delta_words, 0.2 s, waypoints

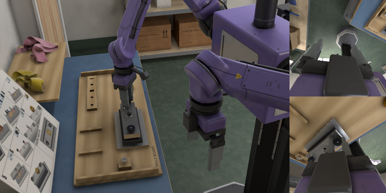R -102 744 1056, 1 100 0, 37 0 93, 27. L 108 568 593, 0 100 0, -35 0 94, 94. Base. Camera 837, -3 57 82, 100 5 0

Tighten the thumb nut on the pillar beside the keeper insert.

R left 1 away 1 cw 31 close 27 L right 0 B500500500
